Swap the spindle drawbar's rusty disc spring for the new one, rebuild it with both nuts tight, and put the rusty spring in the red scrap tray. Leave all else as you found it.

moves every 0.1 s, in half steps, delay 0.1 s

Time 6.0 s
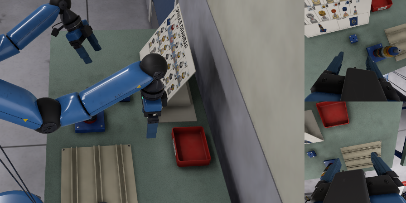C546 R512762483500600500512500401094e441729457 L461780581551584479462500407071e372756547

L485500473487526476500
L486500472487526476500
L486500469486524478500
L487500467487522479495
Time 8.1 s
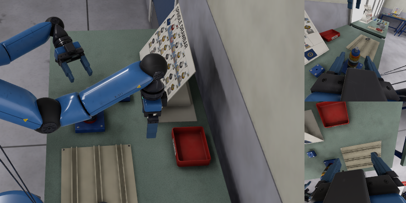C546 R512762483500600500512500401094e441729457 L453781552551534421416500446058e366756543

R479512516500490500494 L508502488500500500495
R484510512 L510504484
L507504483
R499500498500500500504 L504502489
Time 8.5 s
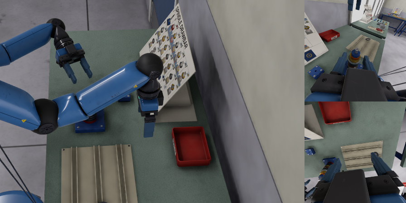C546 R509764485500600500517500401094e438731458 L454782550551534421416500446051e366756542

hold
hold
hold
hold
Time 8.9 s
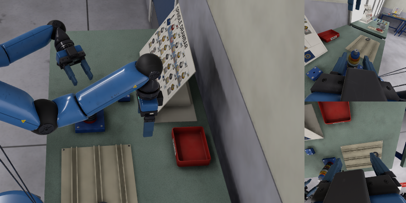C546 R509764485500600500517500401088e438731458 L455782549551534421416500446051e365756542

hold
R491514502500498500503 L505498496500500500495
R483530505500496500500 L508500491500500500493
R475536508500494500500 L508500488
R472536511500492500492 L507500486500500500496
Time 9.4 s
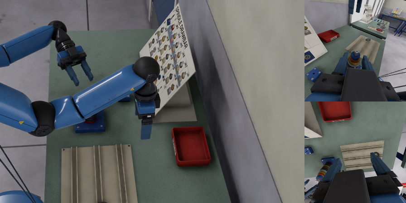C546 R506768486500600500519500402091e436733458 L456782547551534421416500446044e365756542

R468534515500490500500 L508500485
R464530516500488500489 L510502484
R459528520500484500500 L510502484
R457526524500482500497 L508502482500500500496
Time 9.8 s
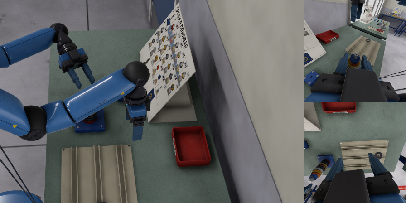C546 R499776489500600500527500404080e430738458 L458782544551534421416500446041e365756542

R456522528500480500500 L510502481
R454520532500478500496 L511502482
R454516530500478500500 L510504484
R457512527500480500500 L508504485500500500496
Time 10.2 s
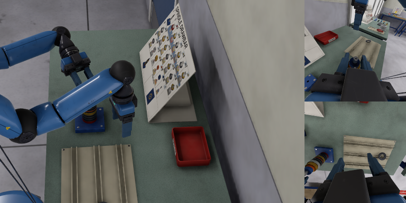C546 R489781496500600500542500409073e422742459 L460783540551534421416500446037e364756542

R461508526501482502500 L506502489
R467506523501484502500 L505500490
R481502514500490500500 L505500493
R493500504500496500503
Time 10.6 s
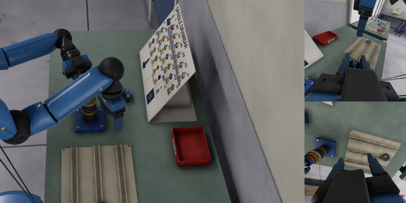C546 R481783501500600500554500416073e417745459 L462783537550534421416500446033e364756542

hold
hold
R500500500500500500495
hold
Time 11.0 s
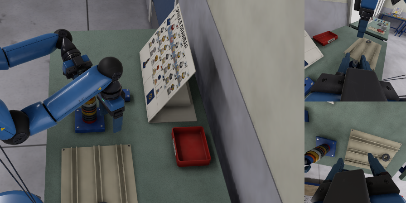C546 R481783501500600500554500416076e417745459 L462784537551534421416500446033e364756542

R500498500
R500498500500500500505
R500500500500500500514
R500500500
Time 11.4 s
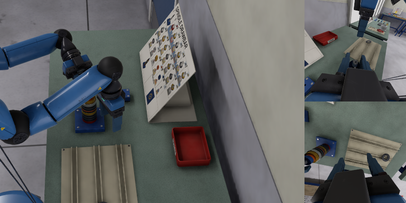C546 R481782501500600500554500416070e417745459 L462784537551534421416500446033e364756542

L499500498
R500500500500502500495
L496500498500500500467
hold
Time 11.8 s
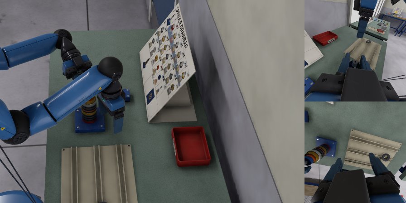C546 R481783501500600500554500416085e417745459 L462784537551534421416500446033e364756542

hold
hold
hold
hold
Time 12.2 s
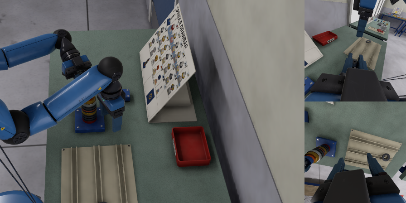C546 R481783501500600500554500416071e417745459 L461784537551534421416500446019e364756541

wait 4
L500496500
L500494500
L500490500
R499498498 L500488500
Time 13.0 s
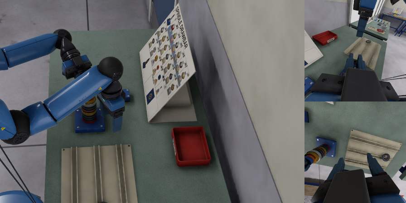C546 R481783501500600500554500416071e417745459 L461784537550535421416499446014e364756541

hold
hold
hold
hold
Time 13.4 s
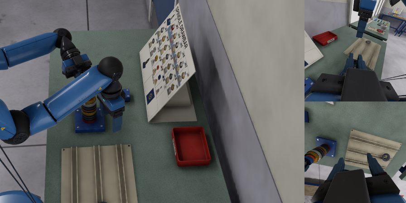C546 R481782501500600500554500416071e417745459 L461782537550535421416500446014e364756541

L500494500
L500490500
L500488500
L500486500
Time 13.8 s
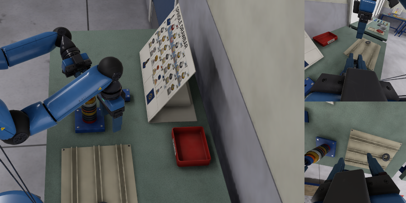C546 R481783501500600500554500416071e417745459 L461781537550535421416500446014e364756541

L500484500
L500486500
L499488498
L499486498
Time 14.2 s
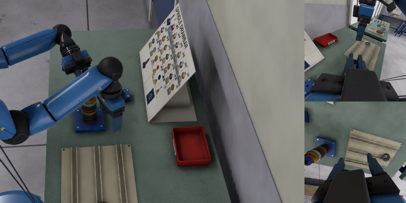C546 R481783501500600500554500416071e417745459 L462778537551535421416500446014e364756541

L499488498
L500492497
hold
L500498500
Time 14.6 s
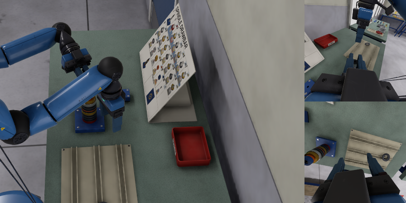C546 R481783501500600500554500416071e417745459 L462776537551535421416500446014e364756541

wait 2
R497500505500508500500 L505500514
R494500511500516500500 L509500529
R492500512500520500500 L512502538500498500500
R492498512500522500500 L513504539
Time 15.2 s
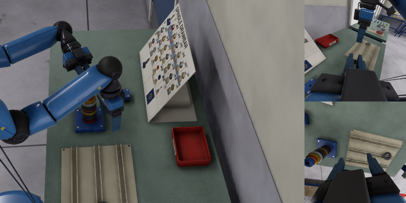C546 R481783502500600500549500413071e416745460 L463776540551534421416500446014e366756543

R492498512500522500500 L514508541
R492498512500522500494 L517510544500498500500
R491498514500522500500 L520512547
R491498514500524500500 L520516547
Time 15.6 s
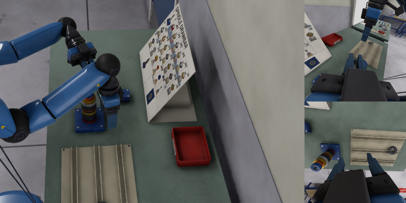C546 R479782505500600500535500406071e416745461 L465777548551534421416500445014e372756547

R491498514500524500500 L520522544500498500500
R492500515500526500500 L519526539
R490500516500528500500 L519528534
R488498516500528500495 L517528528503498500500
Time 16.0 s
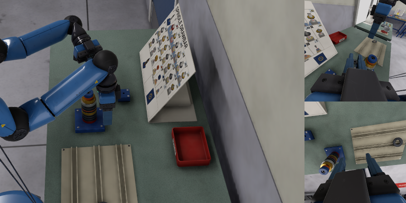C546 R477782508500600500517500402065e415744462 L470781558552534422417500444014e379755553

R488498516500528500500 L514526525
R489498518502530499495 L511522522500498500500
R487498519502532499500 L508512512
R486498520500534500500
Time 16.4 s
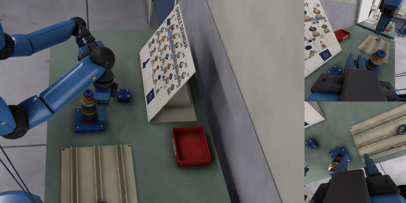C546 R475782512501600500492500400055e415744464 L474788564553534422417500444014e384753558

R487500522501534502500
R489500521501534502500
R489498521500536500500
R489498521500536500500
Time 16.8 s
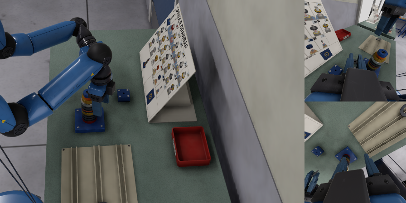C546 R472782517500600500466500406055e414744466 L474789565553534423418500443014e384753558

R487500522500536500500
R487500522500536500500
R486500523500536500500
R486500523500536500500
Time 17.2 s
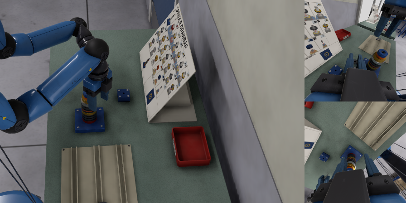C546 R470782521500600500444500417055e414743468 L474789565553534423418500443014e384753558

R486498523500536500500
R486498523500536500500
R486498523500536500500
R484500524500536500500
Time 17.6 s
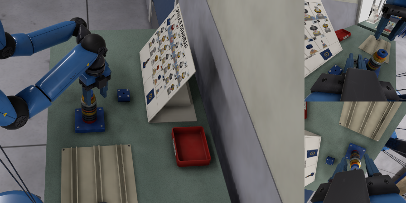C546 R467782527500600500421500439055e413742471 L474789565553534423418500443014e384753558

R483500526502534499500
R483500526502534499500
R486500526500532500500
R487502525500530500500
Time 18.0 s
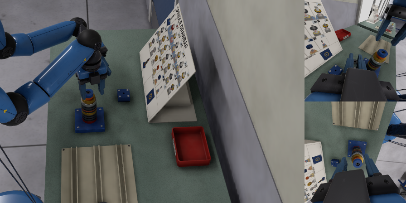C546 R463782533501600500407501462055e412741474 L474789565553534423418500443014e384753558

R487502522500530500500
R487502519501528502500
R492500515501528502500
R492502512500526500500
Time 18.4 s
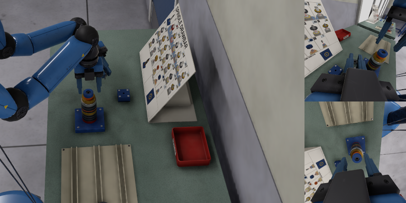C546 R461783538500600500401500484055e412740477 L474789565553534423418500443014e384753558

R495502510500524500500
R498502507502524499500
R498504504502524499500
R497510500500522500500
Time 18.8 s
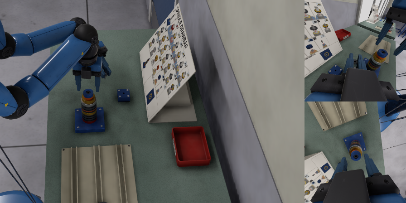C546 R460783540500600500400500504055e412739478 L474789565553534423418500443014e384753558

R499516498500522500500
R500524500500520500500
R500530500500520500500
R500528500500518500500
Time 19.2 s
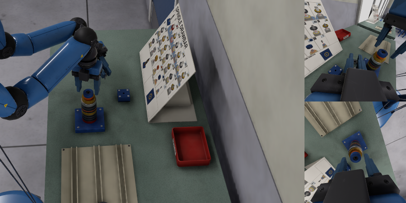C546 R460787541500600500402500521055e411739477 L474789565553534423418500443014e384753558

R500518500500512500500
hold
hold
hold
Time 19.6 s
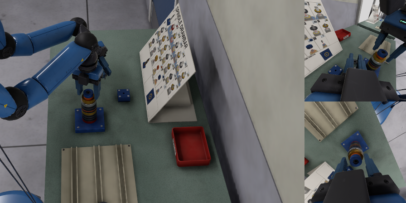C546 R460791541500600500405500530055e411740477 L474789565553534423418500443014e384753558

R498500501
R500500503500500500460
R500498503500500500460
R498498501500500500460
hold
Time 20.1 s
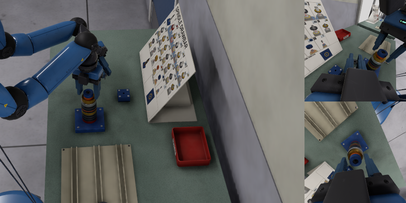C546 R460791541500600500405500530055e411739477 L474789565553534423418500443014e384753558

R500500500500500500460
R500500500500500500464
hold
hold
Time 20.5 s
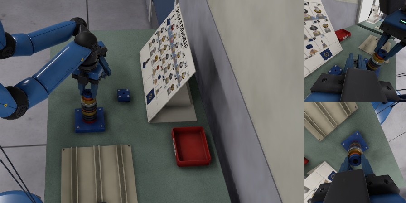C546 R460791541500600500405500530035e411739478 L474789565553534423418500443014e384753558

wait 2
R500500500500484500500
R500500500500466500500
R500500500500450500500
R500500500500438500500
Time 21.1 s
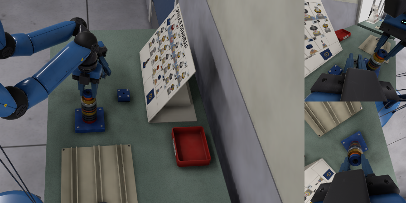C546 R460791541500600500401500514035e411739478 L474788565553534423418500443014e384753558

R500500500500426500500
R500498500500414500500
R502498499500404500500
R502498499500400500500
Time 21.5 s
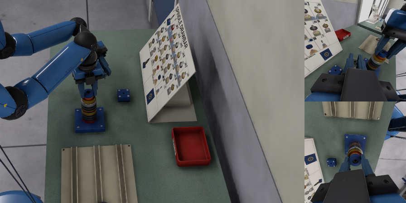C546 R459791541500600500410500455035e411740477 L474789565553534423418500443014e384753558

R502498499500400500500
R503498500500402500500 L500500500
R503498500500406500500
R504500502500416500500
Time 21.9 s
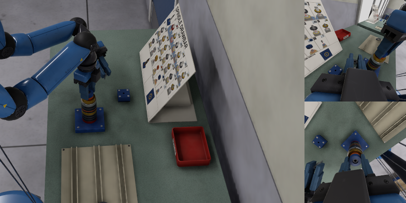C546 R459791541500600500465500406035e411740477 L474788565553534423418500443014e384753558

R504500502500450500500
R504500502500484500500
hold
R504500502500500500500
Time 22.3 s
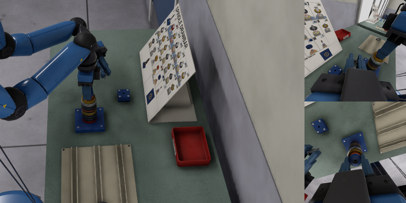C546 R458791541500600500496500400035e411740477 L474788565553534423418500443014e384753558

hold
R504500502500498500500
R503500500500486500500
R500500497500468500500
R500500497500442500500
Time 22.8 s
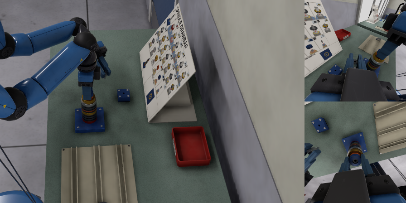C546 R458791541500600500502500400035e411740477 L474788565553534423418500443014e384753558

R500500497500420500500
R500500497500410500500
R500500497500408500500
R500500497500408500500
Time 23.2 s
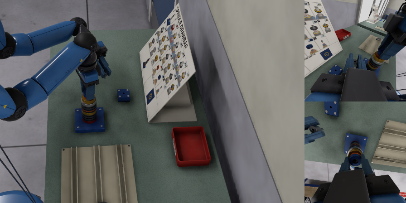C546 R459791540500600500554500416035e411740477 L474789565553534423418500443014e384753559

R500500497500408500500
R500500497500408500500
R502500499500408500500
R502500499500408500500
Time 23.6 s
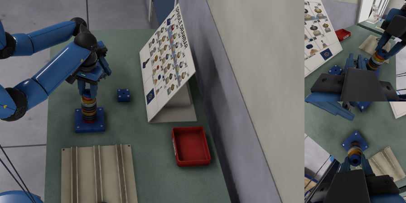C546 R459791540500600500596500471035e411740477 L474789565553534423418500443014e384753559

R502500499500408500500
R502500499500408500500
R502500499500408500500
R502498499500408500500
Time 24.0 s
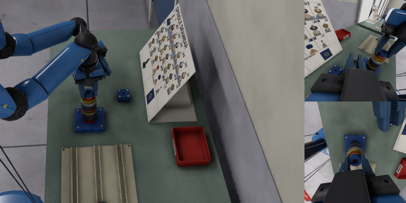C546 R460791540500600500592500540035e411740477 L474789565553534423418500443014e384753558

R502498499500408500500
R502498499500408500500
R500498500500408500500
R500498500500408500500
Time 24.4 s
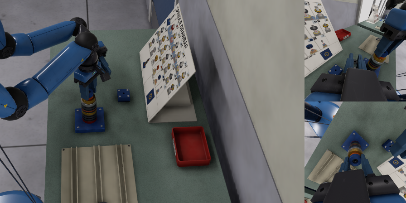C546 R460791540500600500552500586035e411740477 L474789565553534423418500443014e384753559

R500498500500408500500
R500498500500408500500
R500498500500412500500
R499498498500432500500
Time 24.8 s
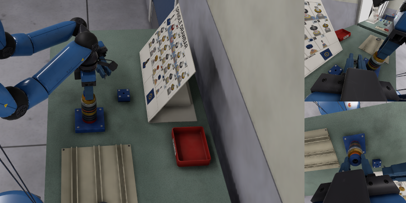C546 R460791541500600500475500597035e411740477 L474789565553534423418500443014e384753558

R499498498500456500500
R499498498500478500500
hold
hold
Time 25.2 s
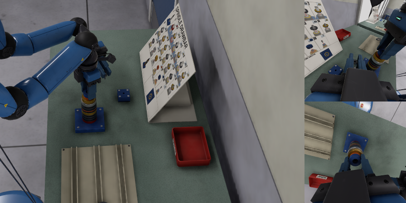C546 R460791541500600500442500581035e411740477 L474789565553534422418500443014e384753558

R500496497500500500500
R500492497
hold
hold
hold
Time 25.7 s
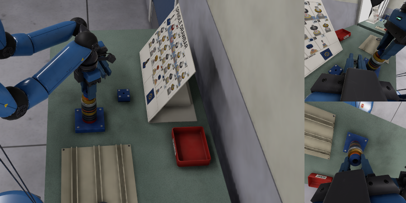C546 R460791541500600500441500581035e411740477 L474789565553534422418500443014e384753559

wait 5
R500492497500500500514
R500492497500500500512
hold
hold
hold
hold
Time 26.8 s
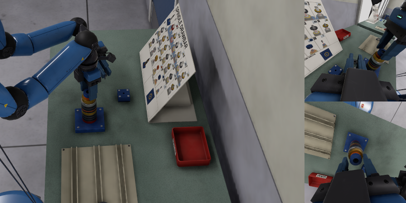C546 R460790540500600500441500581047e411739477 L474789565553534422418500443014e384753558

R498500501500508500500
R498500501500522500500
R497500500500546500500
R499500498500576500500
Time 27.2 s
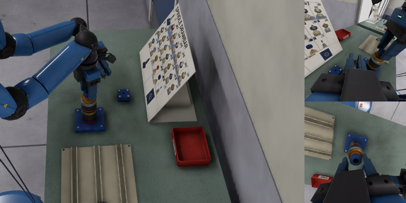C546 R460790540500600500448500585047e411740477 L474789565553534423418500443014e384753558

R499500498500594500500
R499500498500600500500
R500500500500602500500
R500500500500602500500
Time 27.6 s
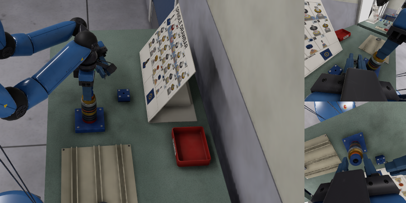C546 R460790540500600500511500599047e411740477 L474789565553534423418500443014e384753559

R500500500500602500500
R500500500500602500500
R500500500500602500500
R500500500500602500500
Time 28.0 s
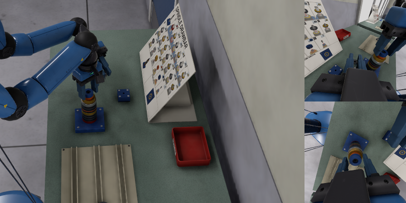C546 R460790540500600500578500563047e411740477 L474789565553534423418500443014e384753559

R500500500500602500500
R500500500500602500500
R499500498500602500500
R499500498500602500500
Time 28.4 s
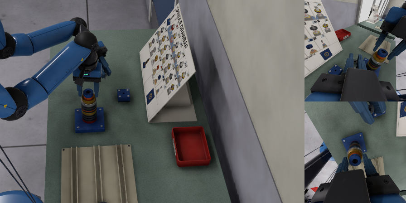C546 R459790540500600500600500499047e411740477 L474789565553534423418500443014e384753558

R499498498500602500500
R498498501500602500500
R498500501500604500500
R500502500500604500500
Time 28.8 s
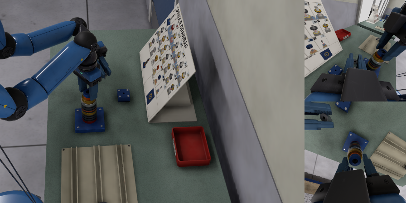C546 R459790540500600500563500422047e411740477 L474789565553534423418500443014e384753558

R502500499500602500500
R502500499500602500500
R500500500500602500500
R498500501500602500500
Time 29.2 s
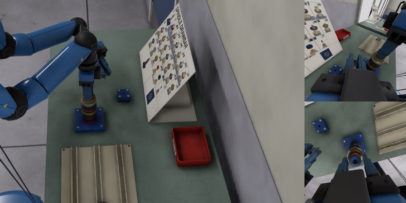C546 R459790540500600500499500400047e411740477 L474789565553534423418500443014e384753558

R498500501502602499500
R500500500502602499500
R499500498500602500500
R499500498500602500500
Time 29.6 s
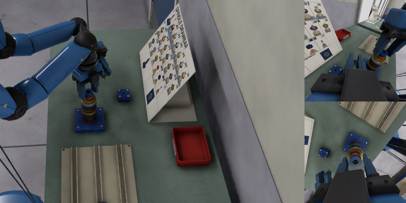C546 R459791541501600500422501437047e411740477 L474789565553534423418500443014e384753558

R500500500500602500500
R500500500500602500500
R499500498500590500500
R499500498500562500500
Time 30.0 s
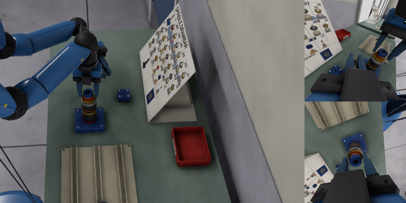C546 R460791541500600500401500510047e411740477 L474789565553534423418500443014e384753558

R499500498500536500500
R500500500500516500500
hold
hold
